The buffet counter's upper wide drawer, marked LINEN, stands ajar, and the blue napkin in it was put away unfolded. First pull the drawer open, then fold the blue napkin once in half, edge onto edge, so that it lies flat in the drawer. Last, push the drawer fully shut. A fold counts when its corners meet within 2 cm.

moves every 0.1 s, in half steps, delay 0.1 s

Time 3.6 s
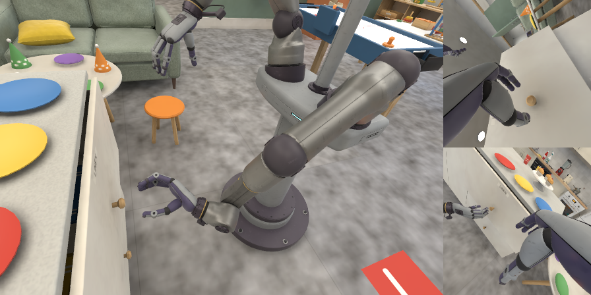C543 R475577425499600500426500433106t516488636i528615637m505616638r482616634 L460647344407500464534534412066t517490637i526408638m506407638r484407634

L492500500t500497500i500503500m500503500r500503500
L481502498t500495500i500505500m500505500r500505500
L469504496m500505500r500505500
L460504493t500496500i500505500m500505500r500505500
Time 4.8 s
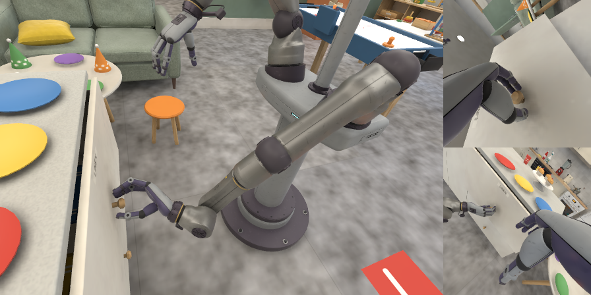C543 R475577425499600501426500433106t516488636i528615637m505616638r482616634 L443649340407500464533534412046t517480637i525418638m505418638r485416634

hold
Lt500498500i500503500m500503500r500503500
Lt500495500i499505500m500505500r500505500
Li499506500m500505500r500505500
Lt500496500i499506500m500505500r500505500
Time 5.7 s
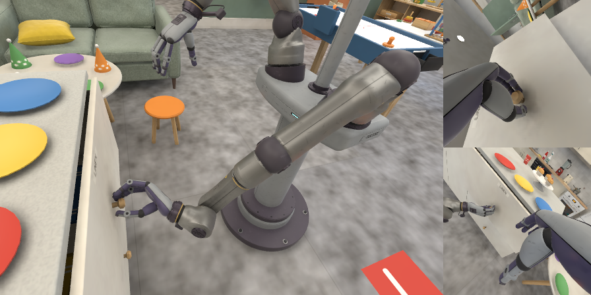C543 R475577425499600500426500433106t516488636i528615637m506616638r482616634 L443648340407500464534534412027t517472637i524429638m506428638r486427634

Lt499496500i500501499m500505500r500505500
Lt500496500i500500499m500505500r500505500
Lt500496500m500505500r500505500
Lt500495500m500499500r500505500
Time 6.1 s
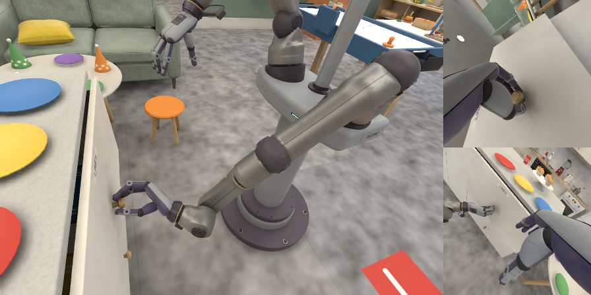C543 R475577425499600500426500433106t516488636i528615637m506616638r482616634 L443648340407500464534534412020t516468637i524430638m505433638r487433634

Lt500496499i500503499m500502499
Lt501486496i499509498m500505498
Lt502478492i499515495m500510496
Lt503475491i499516495
Lt502475491i499516495m500510496r500501500
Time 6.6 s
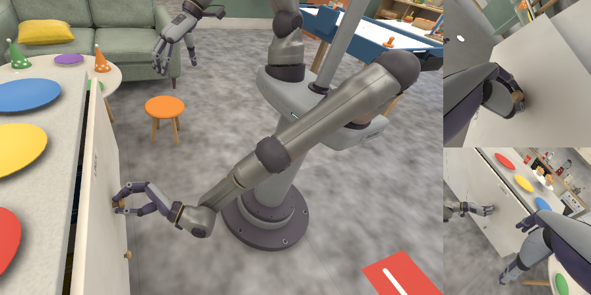C543 R475577425499600501426500433106t516488636i528615637m505616638r482616634 L443648340407500464534534412015t517465636i524431638m505435638r487437634

hold
Lr500501500
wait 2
L505500503
L511500504
L524500510
L538500515
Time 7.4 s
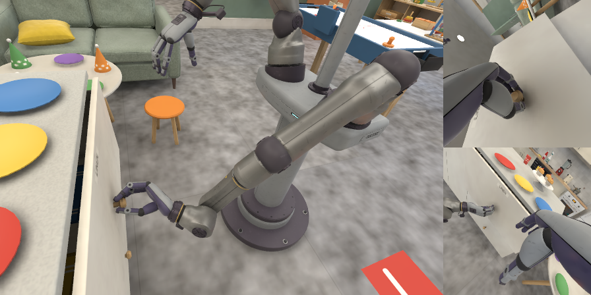C543 R475577425499600500426500433106t516488636i528615637m506616638r482616634 L444648340407500464534534412014t517465636i524432638m506435638r487438634

L553502520
L566502526
L579502532
L588502536
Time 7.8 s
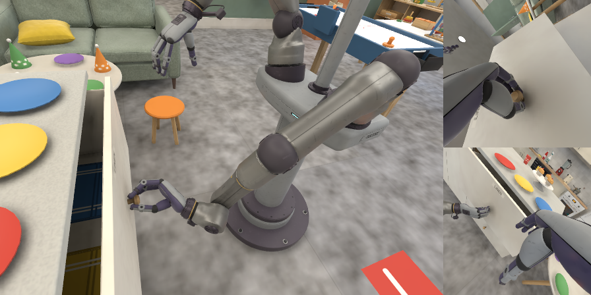C543 R475577425500600500426500433106t516488636i528615637m505616638r482616634 L454649344407500464534534412015t517465636i524432638m505435638r487438634

L593502539
L593502539
L593502541
L593502541
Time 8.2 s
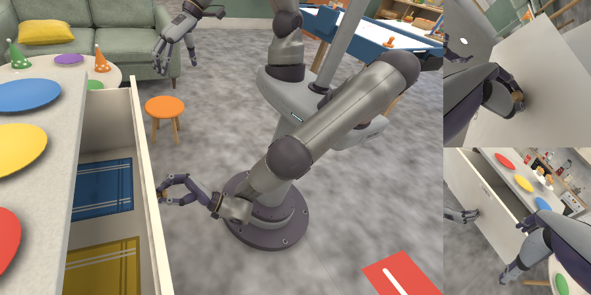C543 R475577425500600500426500433106t516488636i528615637m505616638r482616634 L474648351407500464534534412014t516465636i524432638m505435638r487438634

L593502541
L593502541
L591504541
L594504543
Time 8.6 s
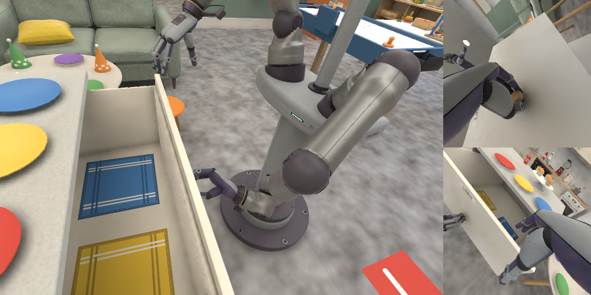C543 R475577425500600500426500433106t516488636i528615637m505616638r482616634 L494648359407500463535534412014t516465636i524433638m506436638r487438634

L596502543
L594502543500504500500
L593502541
L598502542500506500500
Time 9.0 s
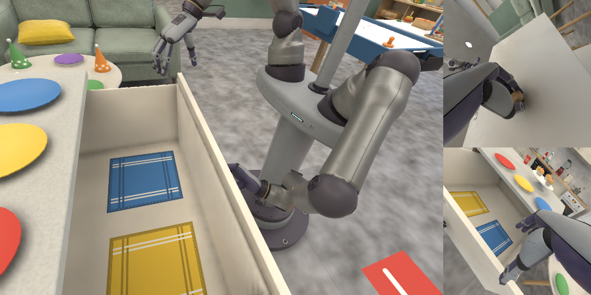C543 R475577425500600500426500433106t516488636i528615637m506616638r482616634 L517648367407501464534534412014t516466636i524433638m506436638r487438634

L598502542
L597502540500504500500
L591502540500504500500
L584502535
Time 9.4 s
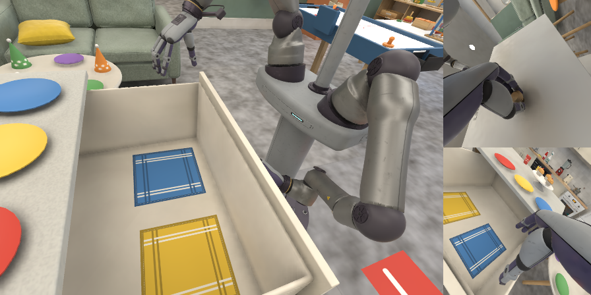C543 R475577425500600500426500433106t516488636i528615637m505616638r482616634 L535648374406501465533534412014t516465636i524433638m505436638r487438634

L573502531
L560502527t503477492i499512496m500506497
L543502520500504500500t502481494i499510497
L527502513t503478492i499511496
